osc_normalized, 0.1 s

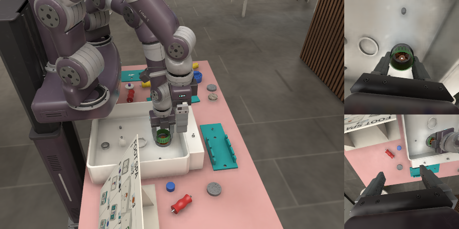R 325 -306 1113, 1 0 -100, 0 100 0, 94. L 294 -102 834, 0 0 -100, 100 8 0, 57. Base. Camera 230 -895 1637, 9 75 -66, 99 -13 0

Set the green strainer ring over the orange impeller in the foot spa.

[0.000, 0.000, 0.000, 0.000, 0.000, 0.000, -1.00, 0.001, 0.001, -0.007, 0.000, 0.000, 0.000, -0.15, 0.000, 0.000, 0.000]
